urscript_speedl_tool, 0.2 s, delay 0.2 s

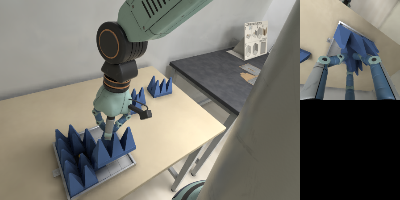R -69 371 281, -13 99 -8, -83 -15 -54, 17, tips 0 -15 145, 15 8 146, -15 8 145. Base. Camera 538, 8 65 75, 99 -13 0

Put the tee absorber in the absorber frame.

speedl(in_tool([0.001, -0.012, 0.081, 0.00, 0.00, 0.00]), a=5)
rq_move(252)
set_thumb([0.000, 0.017, -0.010])
set_index([-0.024, -0.014, -0.014])
set_middle([0.020, -0.010, -0.015])
set_base([0.000, 0.000, 0.00])
